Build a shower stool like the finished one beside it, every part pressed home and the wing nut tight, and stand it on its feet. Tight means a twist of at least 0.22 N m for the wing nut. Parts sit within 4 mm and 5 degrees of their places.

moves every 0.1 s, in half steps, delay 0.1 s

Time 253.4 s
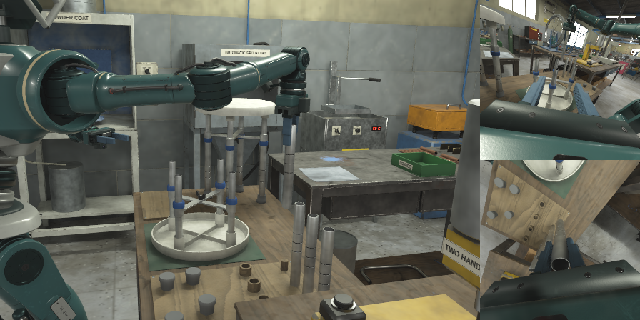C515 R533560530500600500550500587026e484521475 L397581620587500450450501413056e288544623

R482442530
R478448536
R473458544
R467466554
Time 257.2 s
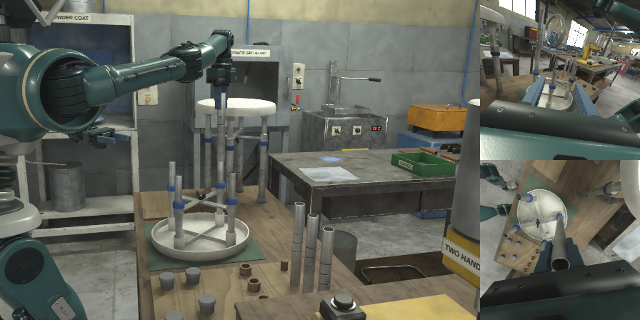C515 R485550605500600500550500587026e464512535 L397581620587500450450501413056e289543623

R500506500
R500504500
hold
hold
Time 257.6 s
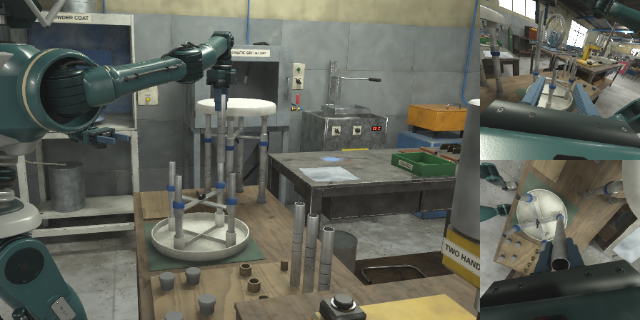C515 R485551605500600500550500587026e464512534 L397581620587500450450501413056e289543623

R500504500
R500510500
R499514498499500498500
R499514498
R500518500
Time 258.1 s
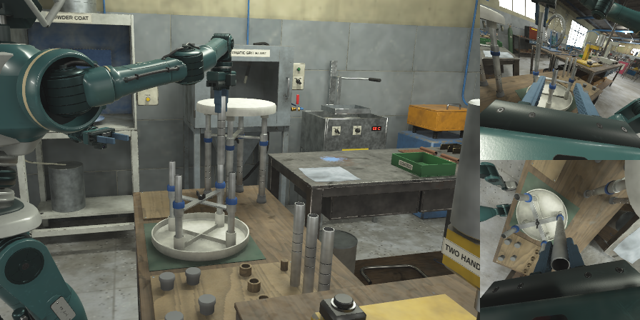C515 R485553605500600500550500587026e465513534 L397581620587500450450501413056e289543623

R500524500
R500528500
R500526500
R500526500
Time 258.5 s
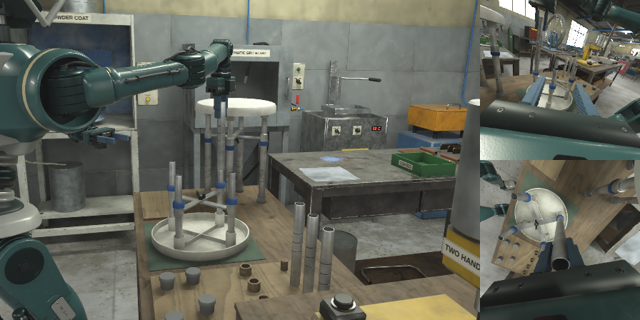C515 R485558605500600500550500587026e466516533 L397581620587500450450501413056e289543623

R500528500
R499528498
R497526499
R498522501
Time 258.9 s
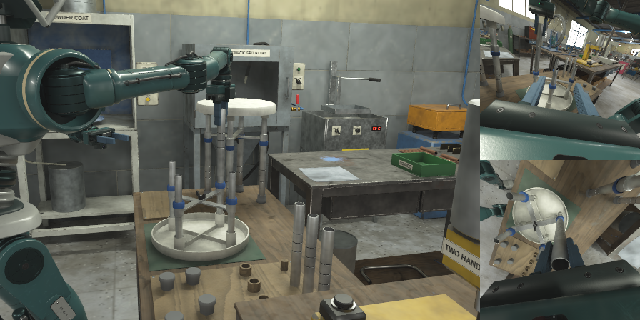C515 R484564605500600500550500587026e467519532 L397581620587500450450501413056e289543623

R500516500
R500512500
R500510500
R500508500
